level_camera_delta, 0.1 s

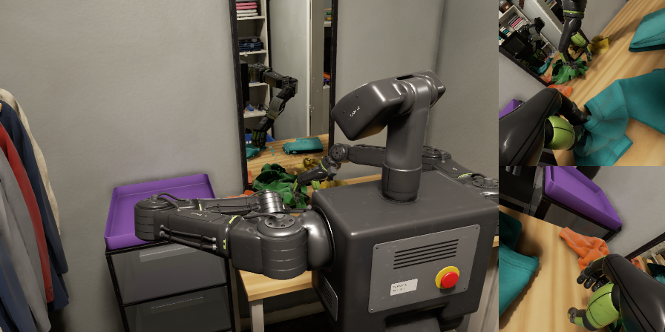R 163 673 1217, -8 100 2, -95 -9 29, 40, tips 15 19 125, 21 74 125, 4 74 125, -13 75 122, -28 77 109. L 67 662 992, 4 99 17, -20 17 -96, 0, tips 9 -52 120, 19 -57 126, 3 -59 127, -12 -50 122, -27 -51 109. Base. Camera 1580, -2 40 92, 100 6 0

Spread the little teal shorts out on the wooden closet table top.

R500500499500500500499i500500500m500500500l500499500 L499499499t510479489i501521491m502513494r500500500l500500500 B500500500
